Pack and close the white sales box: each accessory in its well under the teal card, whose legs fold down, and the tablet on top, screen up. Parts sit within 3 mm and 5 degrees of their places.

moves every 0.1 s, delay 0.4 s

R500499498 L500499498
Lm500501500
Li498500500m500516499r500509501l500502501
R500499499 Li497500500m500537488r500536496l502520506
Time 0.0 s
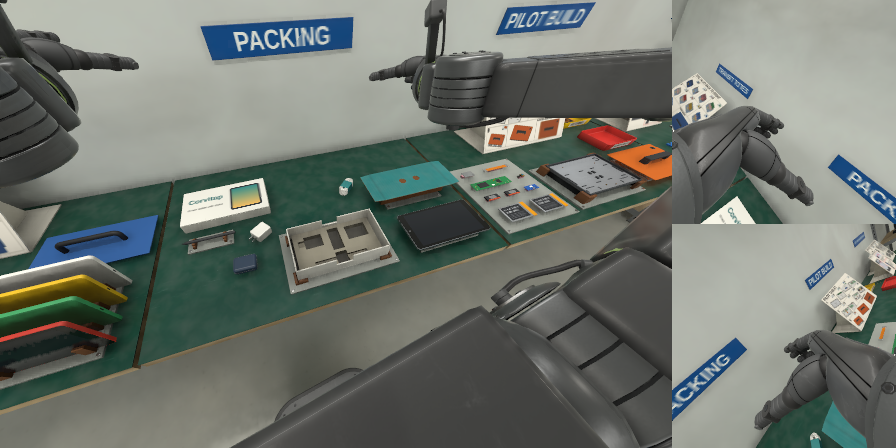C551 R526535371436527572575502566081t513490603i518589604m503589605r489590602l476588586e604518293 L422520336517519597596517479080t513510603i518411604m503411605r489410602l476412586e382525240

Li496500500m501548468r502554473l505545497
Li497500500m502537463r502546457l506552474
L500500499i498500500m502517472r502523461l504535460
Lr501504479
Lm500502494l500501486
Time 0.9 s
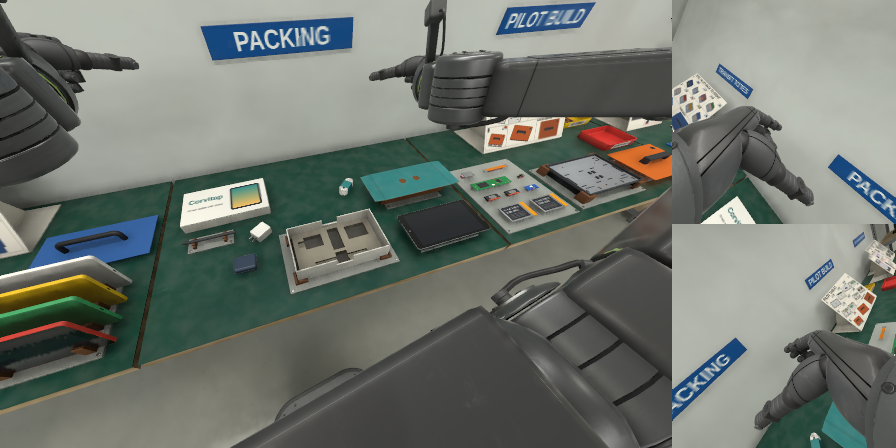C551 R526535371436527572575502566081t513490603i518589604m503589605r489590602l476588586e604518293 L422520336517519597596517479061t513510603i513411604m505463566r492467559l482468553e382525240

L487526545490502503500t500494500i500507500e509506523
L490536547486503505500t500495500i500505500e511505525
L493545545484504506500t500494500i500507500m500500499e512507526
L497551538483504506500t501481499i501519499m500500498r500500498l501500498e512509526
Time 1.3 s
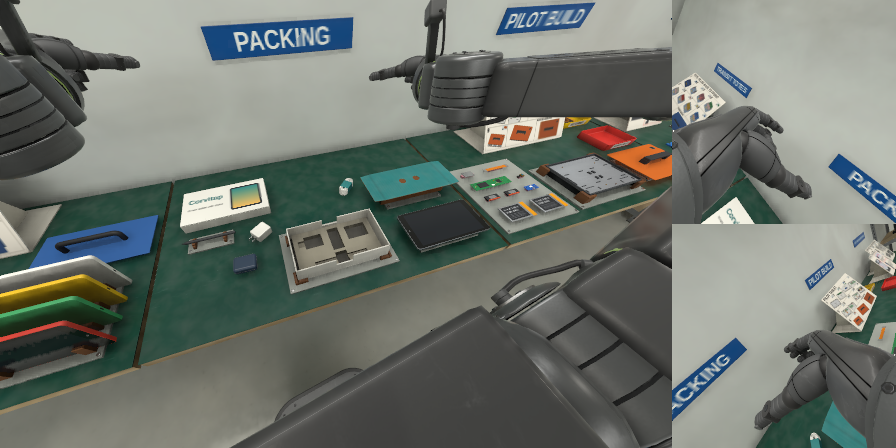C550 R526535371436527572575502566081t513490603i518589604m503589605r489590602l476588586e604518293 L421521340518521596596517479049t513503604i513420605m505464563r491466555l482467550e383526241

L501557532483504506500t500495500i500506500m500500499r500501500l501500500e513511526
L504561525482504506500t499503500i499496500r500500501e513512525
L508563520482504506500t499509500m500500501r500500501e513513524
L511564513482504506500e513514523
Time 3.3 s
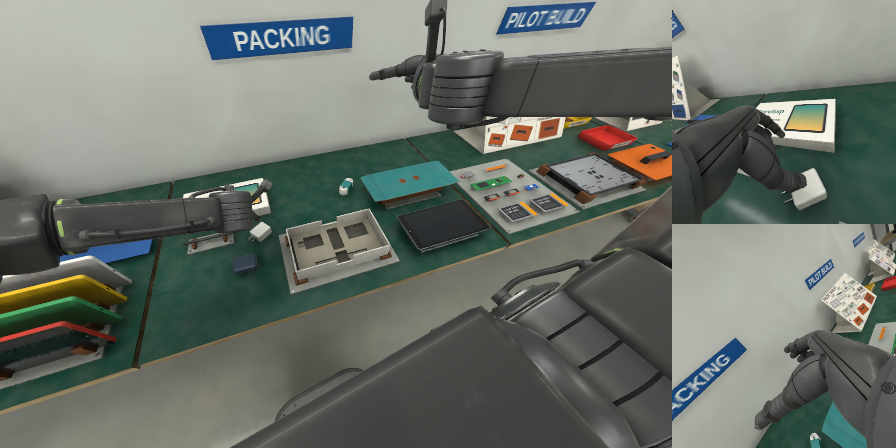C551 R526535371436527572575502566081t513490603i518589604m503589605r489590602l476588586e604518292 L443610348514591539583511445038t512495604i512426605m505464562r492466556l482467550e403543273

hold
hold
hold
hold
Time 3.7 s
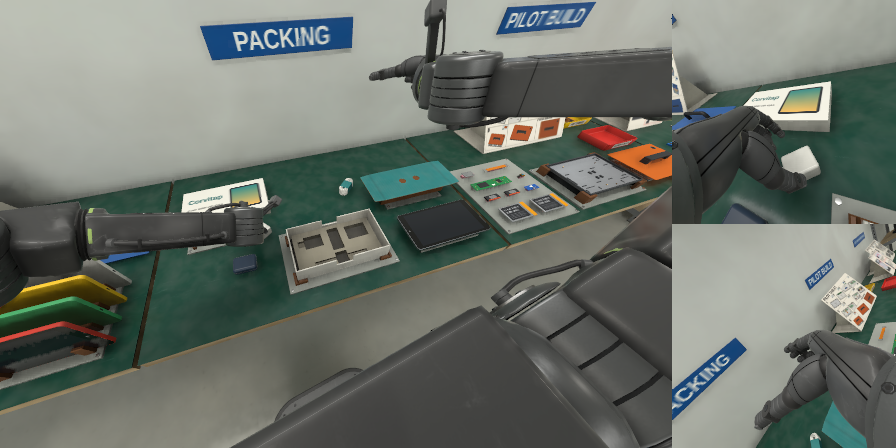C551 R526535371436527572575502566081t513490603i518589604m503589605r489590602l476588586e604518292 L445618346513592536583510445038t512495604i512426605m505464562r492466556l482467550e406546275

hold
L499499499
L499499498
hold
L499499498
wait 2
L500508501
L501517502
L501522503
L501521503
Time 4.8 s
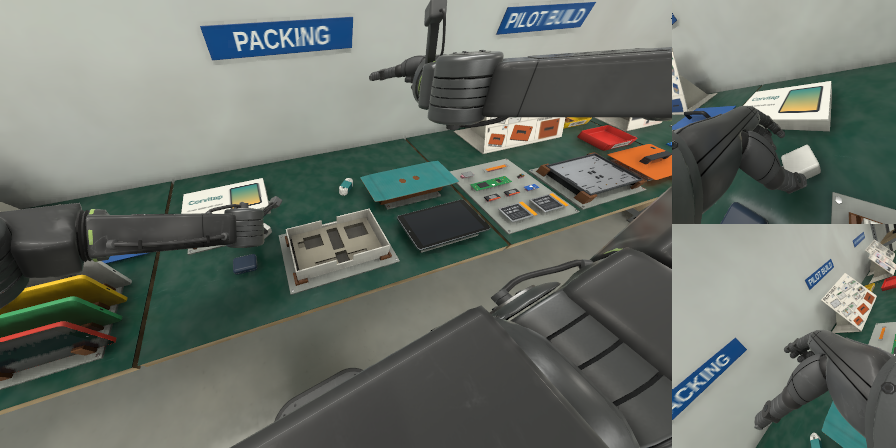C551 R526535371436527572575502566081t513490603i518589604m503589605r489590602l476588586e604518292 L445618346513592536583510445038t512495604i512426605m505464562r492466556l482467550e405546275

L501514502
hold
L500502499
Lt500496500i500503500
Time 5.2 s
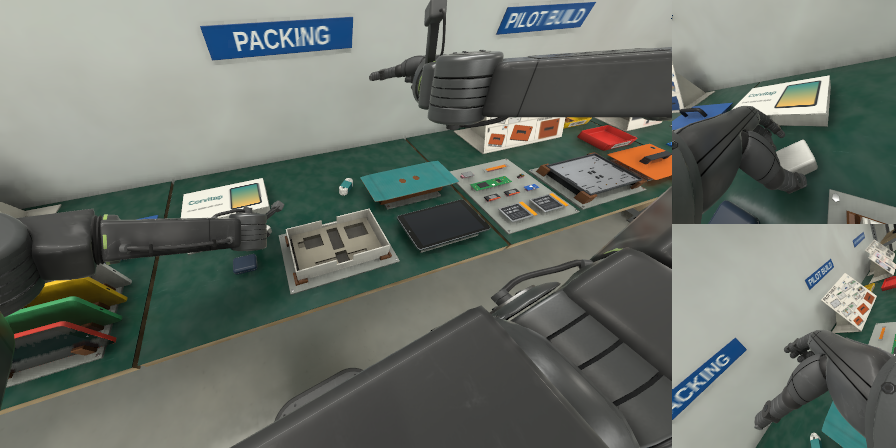C551 R526535371436527572575502566081t513490603i518589604m503589605r489590602l476588586e604518292 L445623347513592536583510445038t512495604i512426605m505464562r492466556l482467550e406549276

Lt500491500i500509500
Lt500487500i500512500
Lt500489500i500512500
Lt500498500i500502500
Lt501494499i501507499m500500498r500500498l500500499
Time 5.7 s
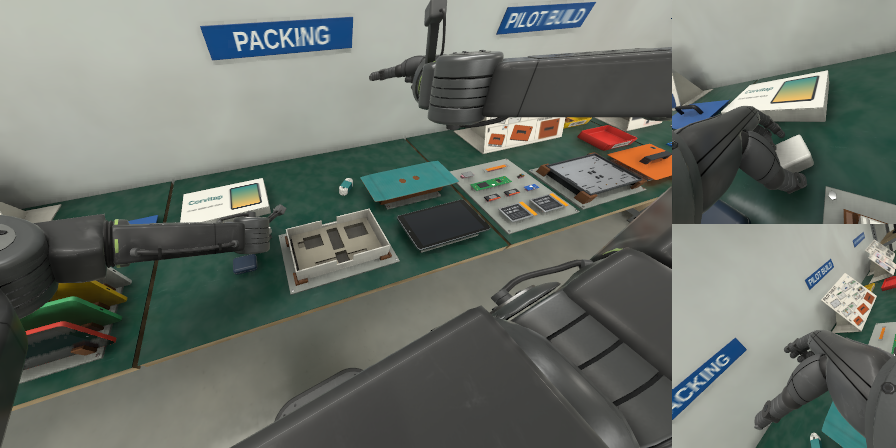C551 R526535371436527572575502566081t513490603i518589604m503589605r489590602l476588586e604518292 L445625347513592536583510445037t512495604i512427605m505464562r492466556l482467550e407552276

Lt501487497i502513497m500500497l500500498
Lt501485497i502515497r500500497
Lt501483496i502517496m500500497l500500498
Lt501484497m500500497r500500498l501500498
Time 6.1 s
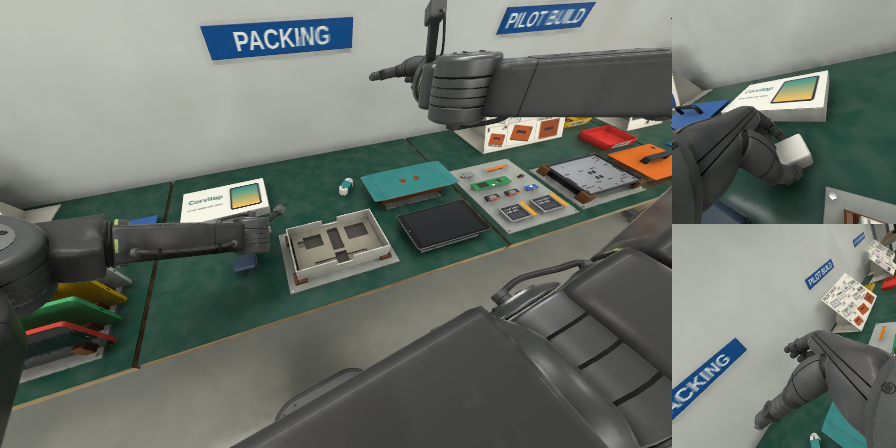C551 R526535371436527572575502566081t513490603i518589604m503589605r489590602l476588586e604518292 L445625347513592536583510445022t512485605i512437606m505464562r492466556l482467550e407552276

Lr500500498
Lm500500497r500500498l501500498
L500498499
L500491499m500500497r500500498l500500498e500493500
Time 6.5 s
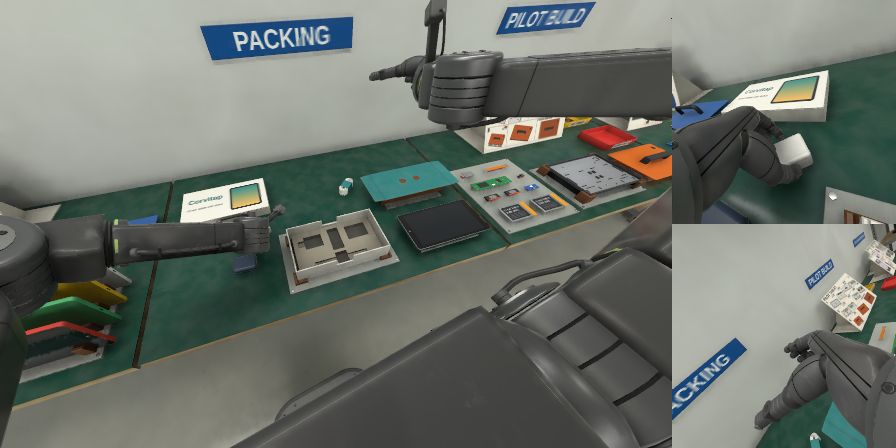C551 R526535371436527572575502566081t513490603i518589604m503589605r489590602l476588586e604518292 L445625347513592536583510445020t512484604i513438605m505464559r492466553l482467548e407552276

L500483499e499488499
L499476498e499483499
L500474498t502483496m500499499r500499498l500499499
L500480499
L499488499
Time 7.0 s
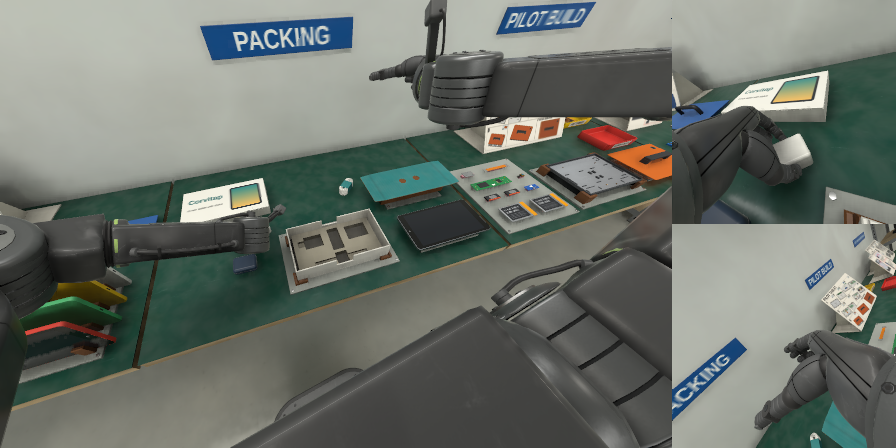C551 R526535371436527572575502566081t513490603i518589604m503589605r489590602l476588586e604518292 L446625347513592536583510445020t512484604i513438605m505464555r492467550l483467545e407552276

hold
hold
Lm500499499r500499499l500499499
hold
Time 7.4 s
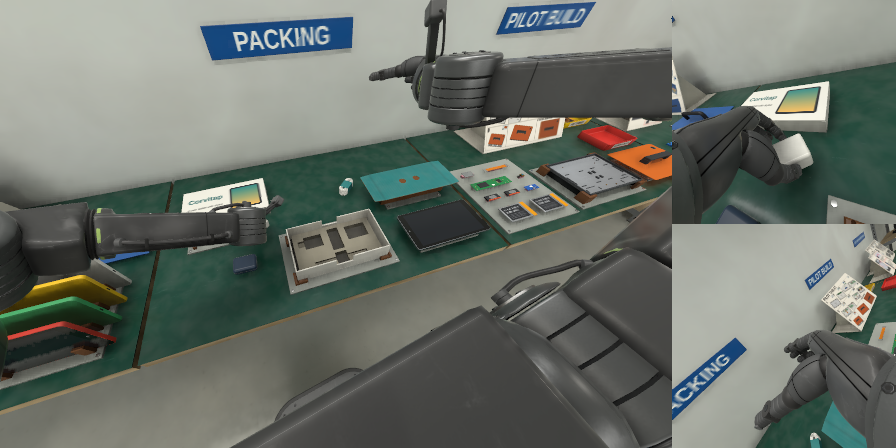C551 R526535371436527572575502566081t513490603i518589604m503589605r489590602l476588586e604518292 L446618347513592537583510445020t512484604i513438605m505463553r492466548l482466544e407546276

L502493498500502500500
L507482497500505500500
L517473494500510500500
L529471490500516500500e501481498
L540476487500520500500e504482500
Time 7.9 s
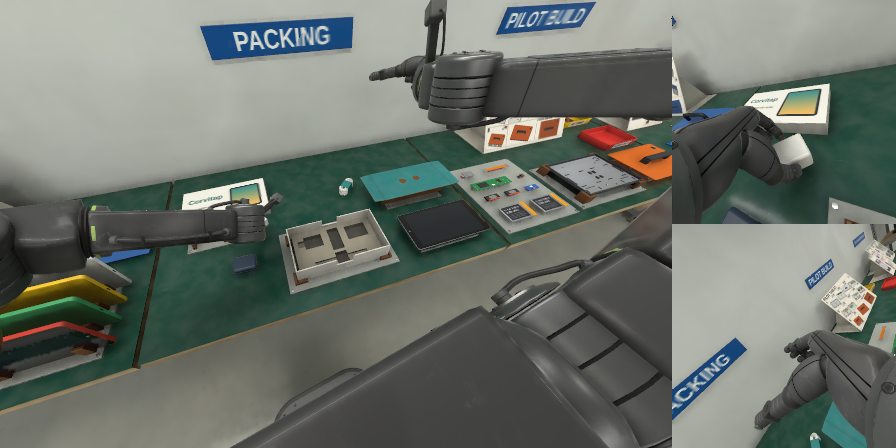C551 R526535371436527572575502566081t513490603i518589604m503589605r489590602l476588586e604518292 L445617347513592536583510445021t513484604i513438605m505462553r492465547l482465543e406546275

L548483486500523500500e508487503
L551490485501524500500e510492505
L552495485501524500500
L551500484501524500500
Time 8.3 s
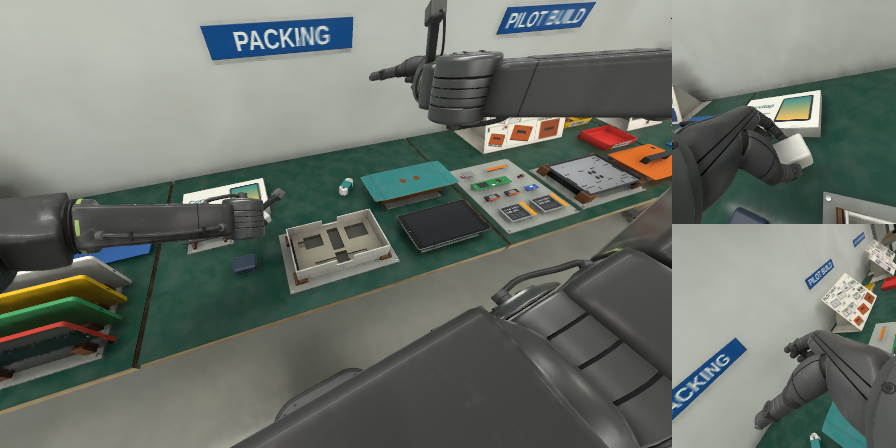C551 R526535371436527572575502566081t513490603i518589604m503589605r489590602l476588586e604518292 L450610346516592535578510438021t513484604i513438605m505462552r492465547l482465543e406542274

L550506485500523500500
L544513486500520501500e514508510
L535519489500516500500e514512510
L523524492500511500500e510519508
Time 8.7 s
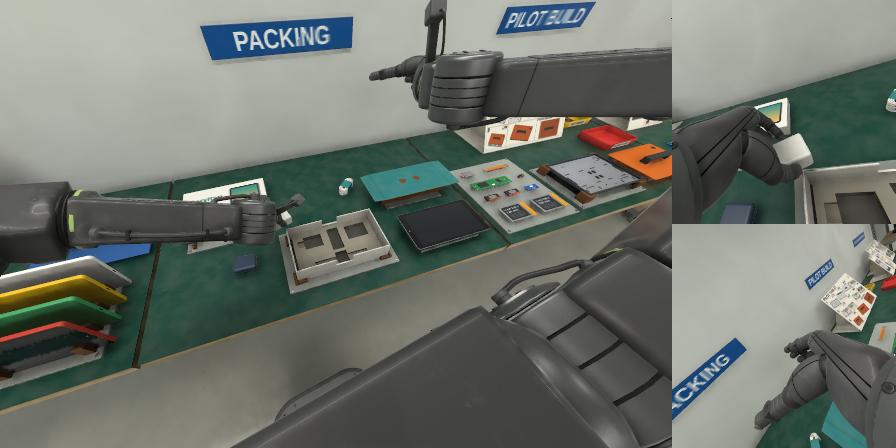C551 R526535371436527572575502566081t513490603i518589604m503589605r489590602l476588586e604518292 L466606342524592530559511420021t513484604i513438605m505462552r492465547l482465543e408538276

L512526495e502529504
L505522497e499530502
L500514498
hold
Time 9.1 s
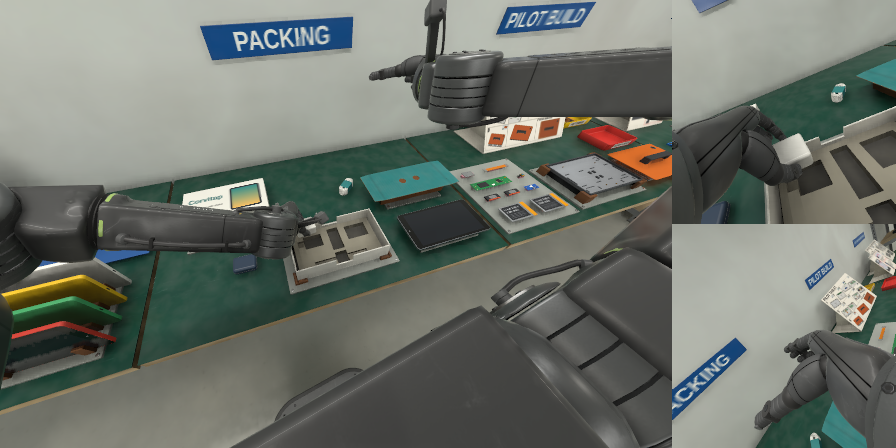C551 R526535371436527572575502566081t513490603i518589604m503589605r489590602l476588586e604518293 L481609337530592524539511409021t513484604i513438605m505462552r492465547l482465543e413540279

hold
hold
hold
L499499500499500500500
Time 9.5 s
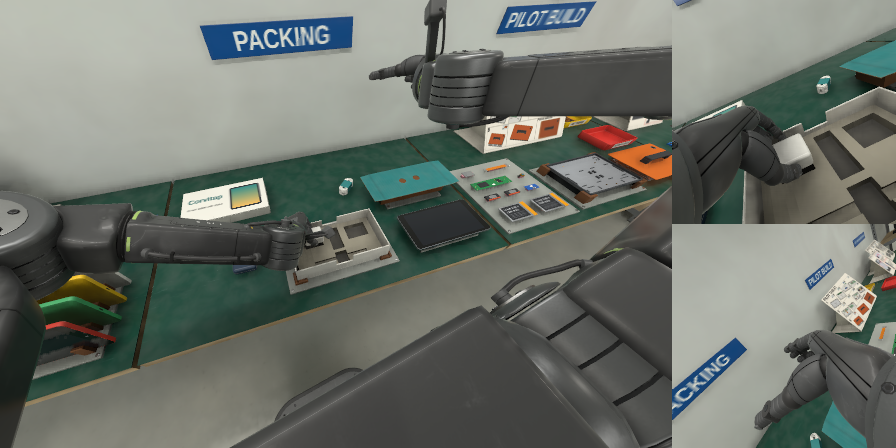C551 R526535371436527572575502566081t513490603i518589604m503589605r489590602l476588586e604518292 L484617336531592522534511407021t513484604i513438605m505462552r492465547l482465543e414549280

L499500500498500500500
L499502500
L499503499
L499506499499500500500
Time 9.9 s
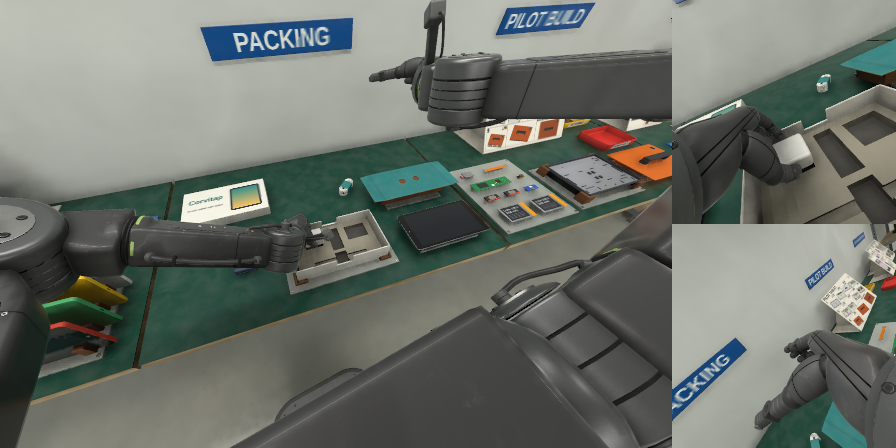C551 R526536371436527572575502566081t513490603i518589604m503589605r489590602l476588586e604518293 L484618336531592522534511407021t513484604i513438605m505462552r492465547l482465543e413550280

L499507499
L499509499
L500509499
hold
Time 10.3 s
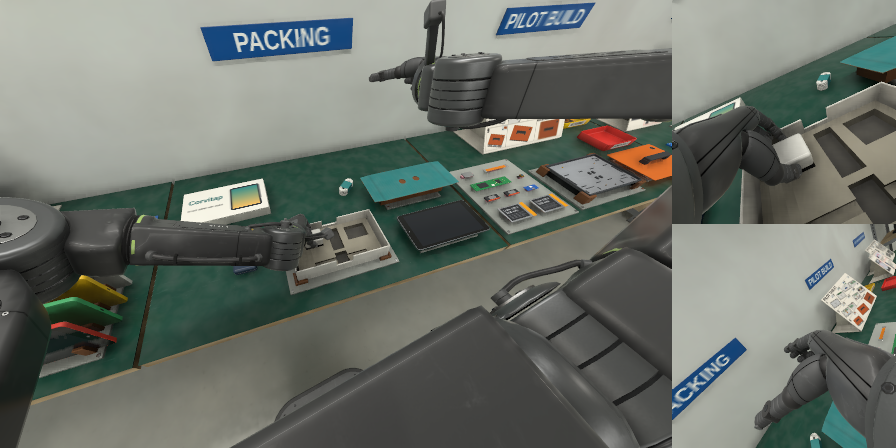C551 R526536371436527572575502566081t513490603i518589604m503589605r489590602l476588586e604518293 L484619336531593520534509406021t513484604i513438605m505462552r492465547l482465543e414550280

L500503498t502488498i501512498r500499500
Lt500496500i500504500
Lt499501500i500500499r500501500
Lt499502500i500499500r500501500
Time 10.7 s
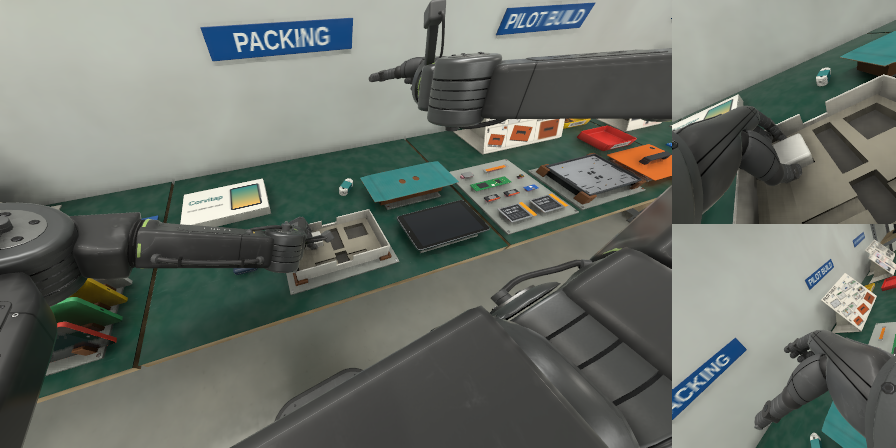C551 R526536371436527572575502566081t513490603i518589604m503589605r489590602l476588586e604518293 L484622337531593520534509406021t513483604i513438605m505462552r492465547l482465543e414552280

Lt499503500i500499500
Lt499504500i500499500
Lt499508501i500496500m500501502r500500501l500501501
Lt499509501i500496500m500501505
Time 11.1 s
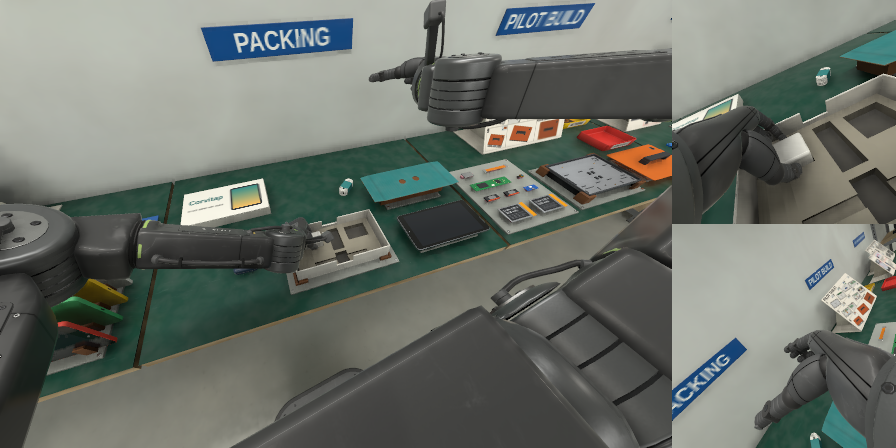C550 R526536371436527572575502566081t513490603i518589604m503589605r489590602l476588586e604518293 L484622337531593520534508406021t513483604i513436605m505462552r492465547l482465543e414552280

Lt499510501i500497500m500502506r500501505l500502504
Lt498511501m500501506r500501504l500501503
Lt498512501i500497500m500500505l501501505
Lt498513500r500500502
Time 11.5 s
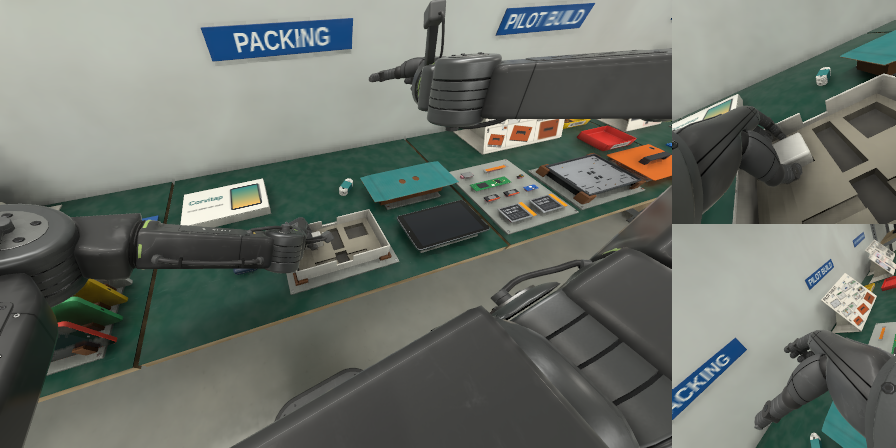C551 R526536371436527572575502566081t513490603i518589604m503589605r489590602l476588586e604518293 L484622337531593520534508406023t514484604i513433605m505462553r492465548l482465543e414552280

L500502499t498513500i500496500m500500502l500500503
Lt497513500r500500502
Lt497513500i500496500m500500501l500500501
Lt496512500i500495500r499500502
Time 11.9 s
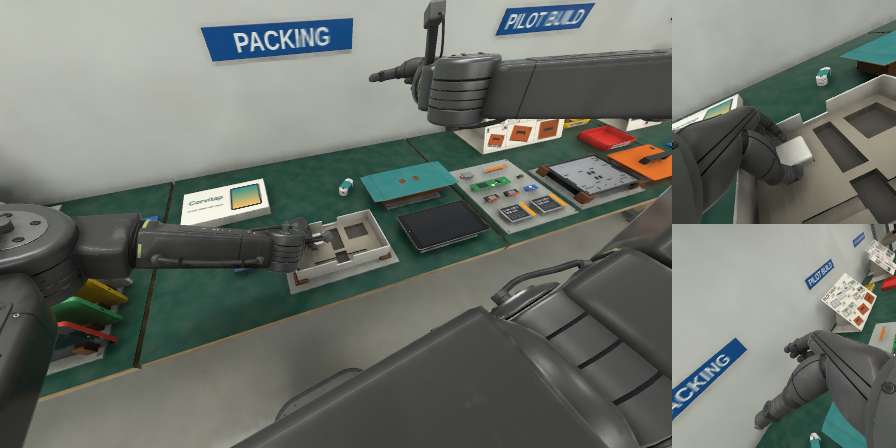C551 R526536371436527572575502566081t513490603i518589604m503589605r489590602l476588586e604518293 L484622337531593520534508406025t514486604i513433605m505464560r492466552l482467548e414552280

Lt496512499
Lt495511499
Lt495511499i500494499r500500501
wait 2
L499490500t494509499i500493500
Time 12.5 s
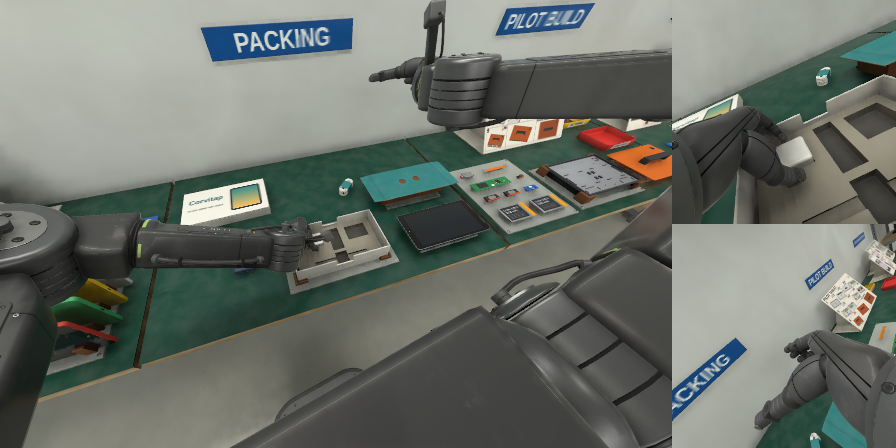C550 R526536371436527572575502566081t513490603i518589604m503589605r489590602l476588586e604518293 L484622337531593520534508406029t514490605i513433606m505463562r492466555l482467550e414552280

L497479502501501501500t494512499i500489500e499483499
L491472511503505504500t496514498i500483499
L483473518504510508500t502508500i500477497
L478479523505514511500t504503501i501477496
L476485522506516513500t504499501i500491498
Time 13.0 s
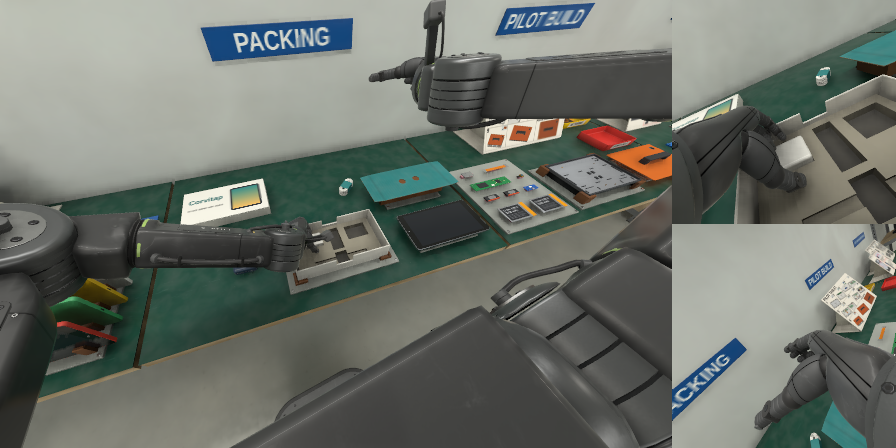C551 R526536371436527572575502566081t513490603i518589604m503589605r489590602l476588586e604518293 L484621337531593519534508406037t511497604i513431605m505463562r492466556l482467550e414552280

L476488520506518514500i500505502e490492493
L476490517507518514500t501498500i500509503
L475492515507518515500i500506502
L474494513507518515500i500503501
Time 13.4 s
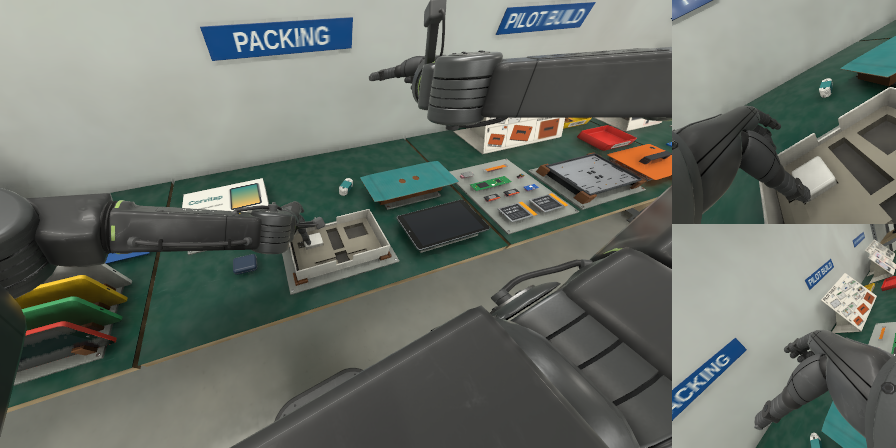C551 R526535371436527572575502566081t513490603i518589604m503589605r489590602l476588586e604518293 L479613342525595520523514404059t511507604i513407602m505463562r492466556l482467550e412544279

L472494512506518515500
L472495509506519514500
L471495506506519514500
L470496502506518514500
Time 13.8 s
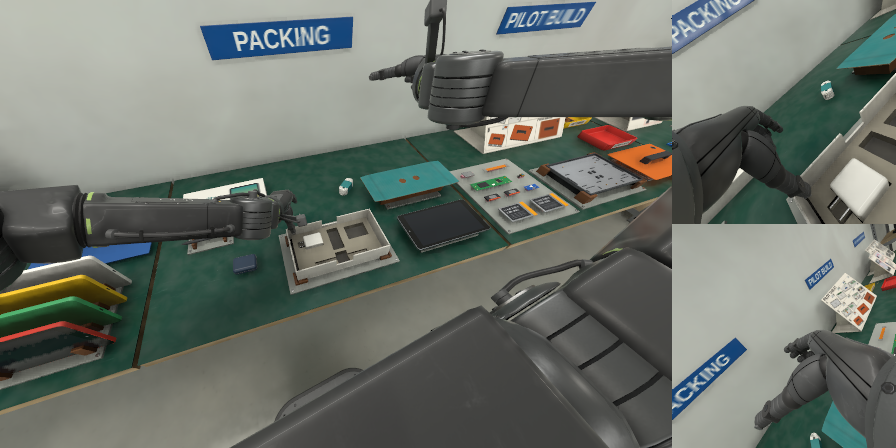C551 R526535371436527572575502566081t513490603i518589604m503589605r489590602l476588586e604518292 L471610348514596523500523403053t513505604i513415605m505463562r492466556l482467550e409541276

L469497497506518515500
L470498493506518515500
L471500488506519515500
L473500484506519515500e484491483
